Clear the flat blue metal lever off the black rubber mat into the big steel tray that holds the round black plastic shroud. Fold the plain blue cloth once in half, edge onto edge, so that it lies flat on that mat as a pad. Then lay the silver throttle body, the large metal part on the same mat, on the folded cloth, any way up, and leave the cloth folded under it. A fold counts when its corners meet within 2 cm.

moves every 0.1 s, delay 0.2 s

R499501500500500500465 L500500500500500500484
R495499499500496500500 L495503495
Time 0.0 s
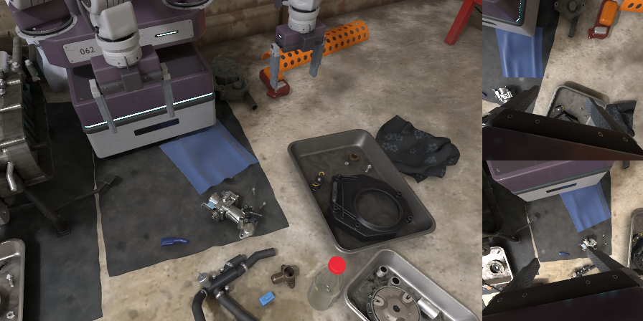C549 R445623383500600500591500542110e406526423 L532639443500600500591500541110e496526469

R488497498500490500500 L488507488499501499500
R482495497500485500500 L478512478498503498500
R479495496500483500500 L470516470498504498500
R478495495500482500500 L466518465497503498500
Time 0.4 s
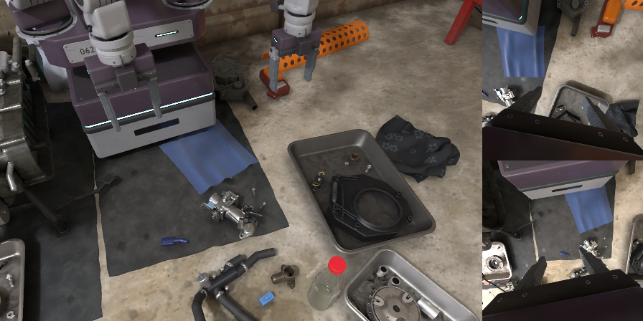C549 R441622382500600500585500553075e403524424 L527641437502600499592499539094e494526465

R478494495500482500500 L466519463496503498500
R478494496500482500500 L465519462496504498500
R478495496500482500500 L464519462495504498500
R478495495500482501500 L464519462494504499500
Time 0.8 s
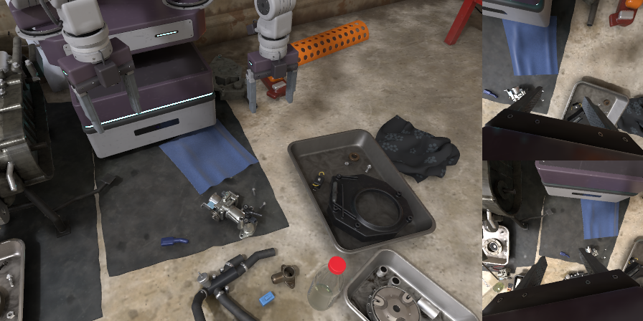C549 R432619380501600500568500574075e397521425 L513649422505600495594497534094e488530455

R478494496500482501500 L464519462494504500500
R479494496500482500500 L464519462495504500500
R479495496500482500500 L464519462495504500500
R479495495500482501500 L464519462494504500500
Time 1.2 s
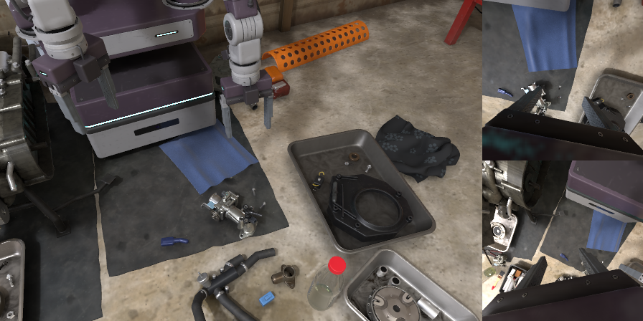C549 R422616378501600500546499589075e392519426 L498657406506599489596497529094e481536444

R478494495500483501500 L464519462494504501500
R478494496500483501500 L464520462495504501500
R479494496499482500500 L463520461495505501500
R479495496499482500500 L463519461494505501500
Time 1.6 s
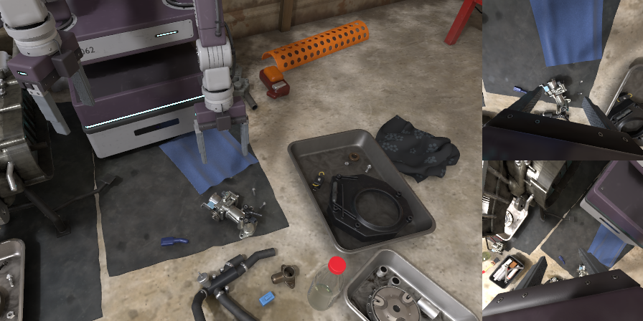C549 R413613376500600501521499598075e388517427 L483665390505598482597499524094e472545435

R479495496500482501500 L464520462494504502500
R478495496500482501500 L465523464495504501500
R479494496500482500500 L467527465495504500500
R479494496500482500500 L469531467496504500500
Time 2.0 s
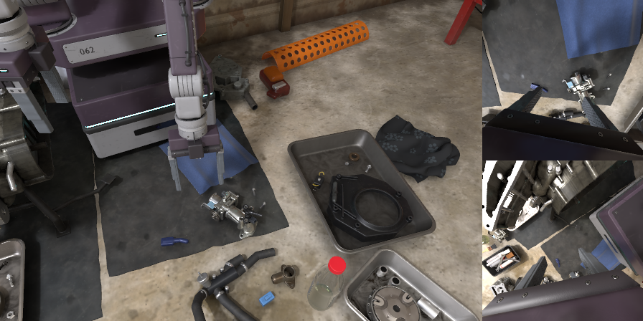C549 R404611374500600500494500600075e384516428 L468674374503597476598502518094e463557428

R479494496500482501500 L472535470496503500500
R479495496500483501500 L476533475496502499500
R480495496500484501500 L482526480496502498500
R486497497500488500500 L489516487
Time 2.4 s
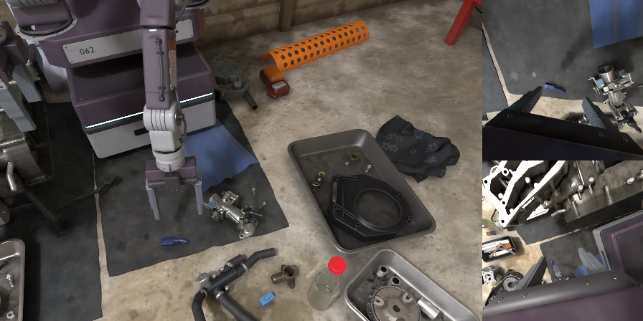C549 R395608372501600501468500595075e380515428 L456688362503596472599501514094e455576424

R494499499 L496507494
hold
hold
hold
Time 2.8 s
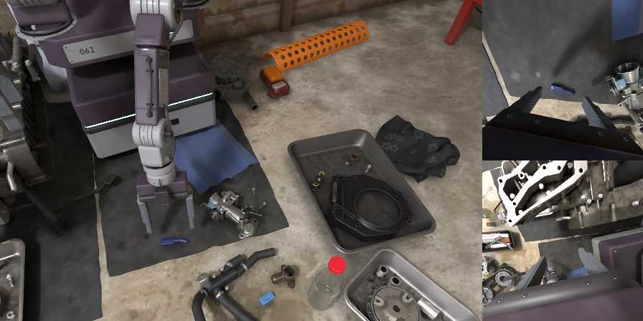C549 R391607371501600501458500591075e379515428 L453692359504595470599500512094e453582423

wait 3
R501501501
hold
hold
L500502499
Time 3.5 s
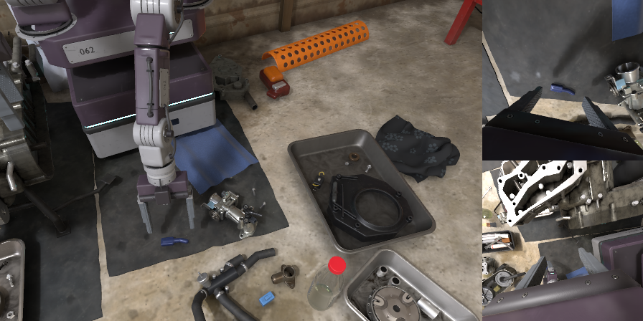C549 R392607372500600501458500591075e379515428 L453692359504595469599500512094e453582423

L501508497498500499500
L501515494497500499500
L501519492497500500500
L501519492
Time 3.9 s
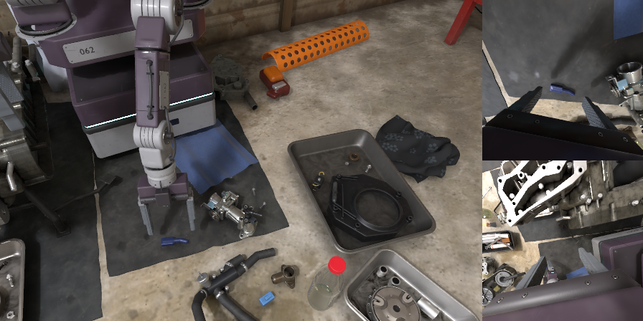C549 R392607372501600501458500591075e379515428 L453695357504595468599500512094e453586424

L501518493
L501515495
L501510496
L500505497
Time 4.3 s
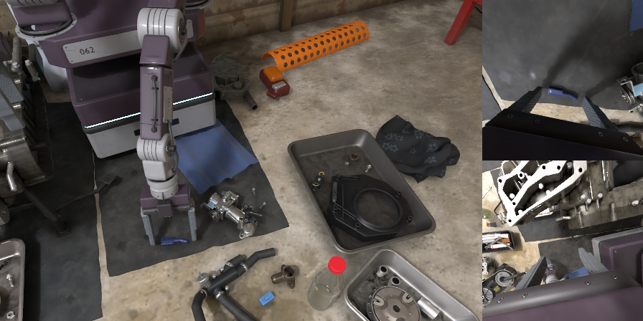C549 R392607371501600501458500591075e379515428 L454702355504594467599500512094e454597425

hold
hold
L500501500499500500497
hold
hold
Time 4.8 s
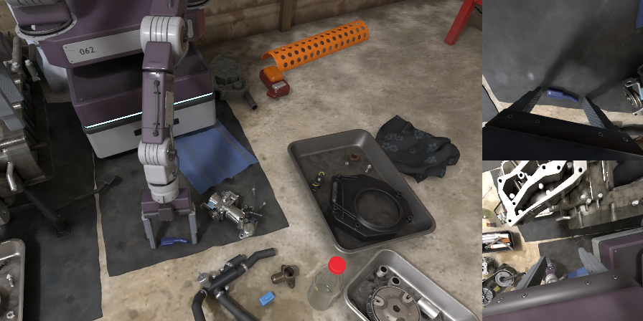C549 R392607372501600501458500591075e379515428 L454703354504594466599500512094e454599426

L500501500500500500497
hold
L500501500500500500497
hold
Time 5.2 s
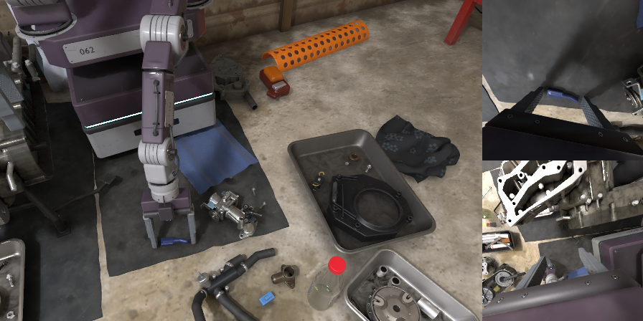C549 R392607371501600501458500591075e379515428 L454703354504594466599500512088e454599426

L500501500500500500497
hold
L500501500500500500497
hold
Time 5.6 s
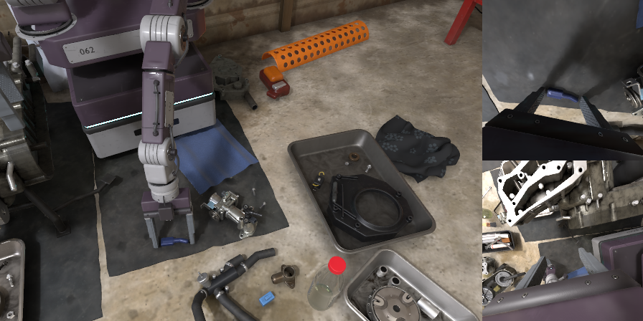C549 R392607371501600501458500591075e379515428 L454703354504594466599500512082e454599426

L500501500500500500497
hold
L500501499500500500497
hold
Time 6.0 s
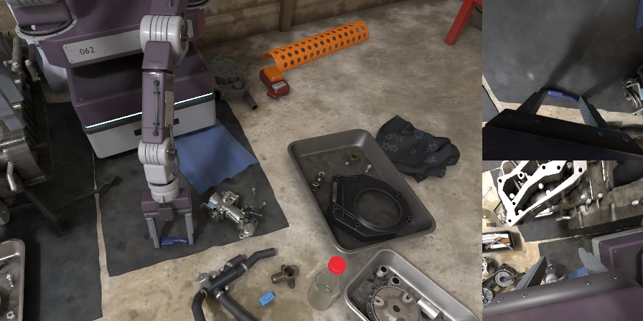C549 R392607372501600501458500591075e379515428 L454703354504594466599500512076e454599426

L500501499500500500497
hold
L500501500499500500497
hold
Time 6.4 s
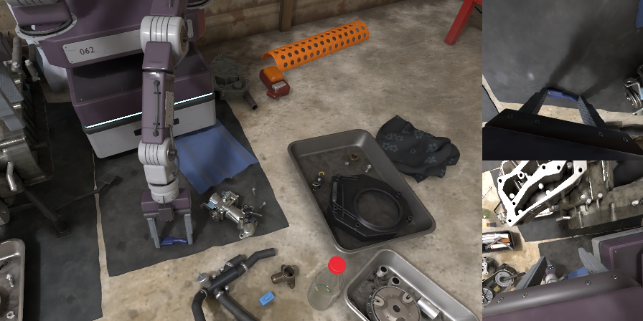C549 R392607371501600501458500591075e379515428 L454703354504594467599500512071e454600426

L500501500500500500497
L500500500
L500495502
L499488504
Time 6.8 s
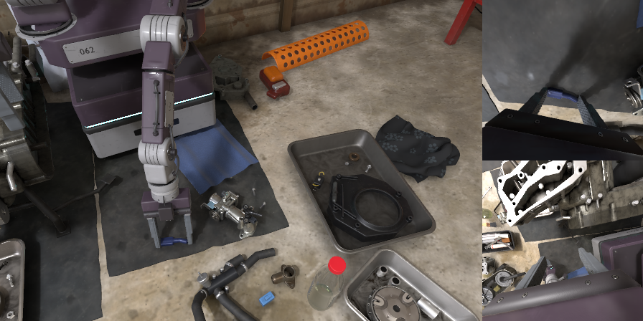C549 R392607371501600501458500591075e379515428 L454703354504594466599500512071e454599426

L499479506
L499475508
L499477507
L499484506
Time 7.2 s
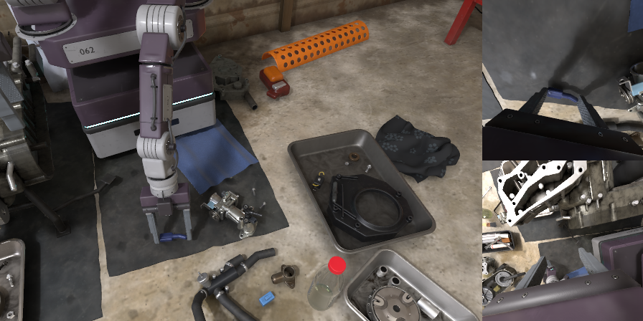C549 R392607371500600501458500591075e379515428 L454697356504594466599500512071e453586424

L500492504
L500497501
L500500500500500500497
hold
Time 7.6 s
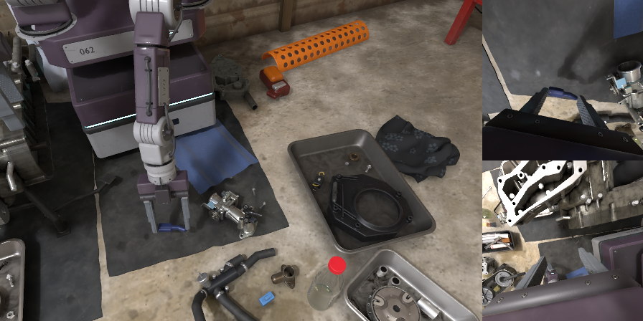C549 R392607372501600501458500591075e379515428 L453691358504594466599500512068e453580423

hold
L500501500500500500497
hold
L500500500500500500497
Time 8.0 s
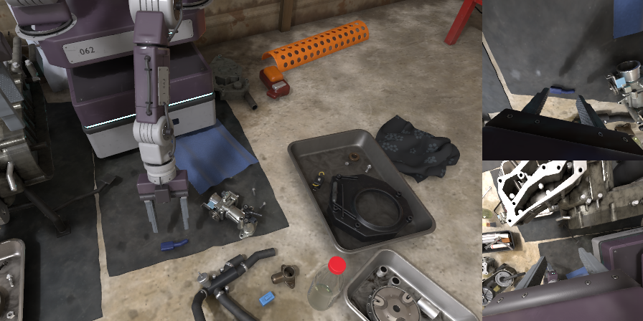C549 R392607371501600501458500591075e379515428 L453691358504594466599500512062e453580423

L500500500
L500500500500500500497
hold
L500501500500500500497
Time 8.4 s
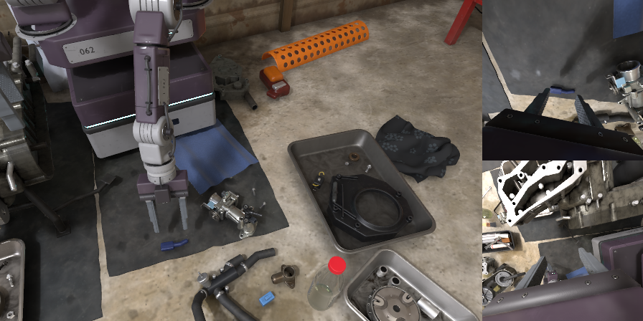C549 R392607371501600501458500591075e379515428 L453691358504594466599500512056e453580423

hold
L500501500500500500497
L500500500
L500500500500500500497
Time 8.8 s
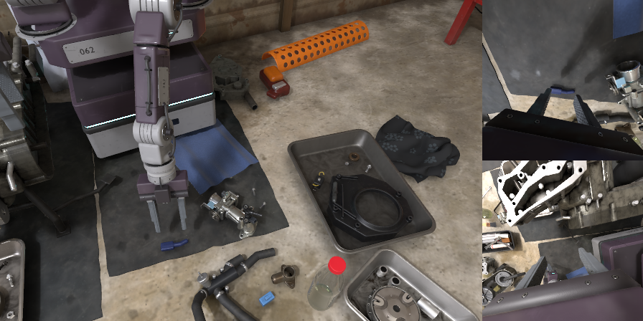C549 R392607371501600501458500591075e379515428 L453691358504594466599500512050e453580423

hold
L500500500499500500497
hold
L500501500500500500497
